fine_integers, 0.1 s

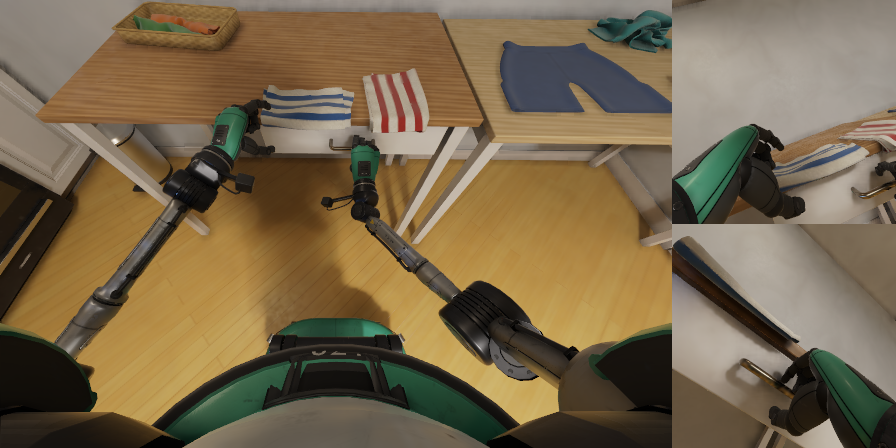R 664 -61 728, 90 0 -43, 43 0 90, 22, tips 15 21 124, 15 73 125, 7 43 74, -10 40 66, -22 39 59. L 576 153 875, 69 -42 -59, -65 0 -76, 50, tips 15 -2 125, 15 -91 126, 7 -44 75, -10 -40 66, -22 -39 59. Base. Head 0 52. Camera 150 0 1223, 46 0 -89, 0 -100 0
66369,-6117,72829,15219,15324,9688,2245,1472,2085,12422,1508,7338,12502,654,4321,7437,-992,4018,6618,-2165,3924,5945,57558,15261,87508,-16106,19844,-12309,4965,1490,-246,12453,1515,-9069,12551,655,-4352,7450,-998,-4040,6572,-2171,-3943,5947,0,0,0,-11,9063

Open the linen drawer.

66364,-6121,72803,15219,15323,9687,2144,1475,2327,12423,1506,7139,12501,614,4322,7389,-997,4034,6561,-2136,3924,5928,57560,15261,87501,-16107,19845,-12308,4920,1486,-256,12455,1519,-9085,12551,651,-4290,7381,-1000,-4039,6579,-2154,-3946,5954,2,2,0,4,9052
